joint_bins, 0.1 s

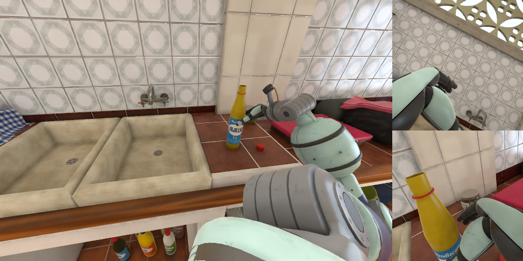R joints 135 144 -88 139 56 -84 86, 243 -616 1014, 74 2 -67, 3 -100 1, 89, tips 15 -4 125, 21 99 126, 4 101 125, -12 101 122. L joints 50 18 -5 108 -99 67 -138, 550 79 1181, -9 -96 -25, -89 19 -42, 96, tips 15 12 123, 21 -106 124, 4 -106 125, -13 -107 122. Torso joints 305. Camera 99 -73 1273, 49 -70 -52, -81 -58 1

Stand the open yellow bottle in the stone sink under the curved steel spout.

128 126 123 128 124 130 131 243 128 128 128 128 128 128 128 128 128 128 128 128 128 128 128 128 128 128 128 255 128 128 128 128 128 128 128 128 128 128 128 128 128
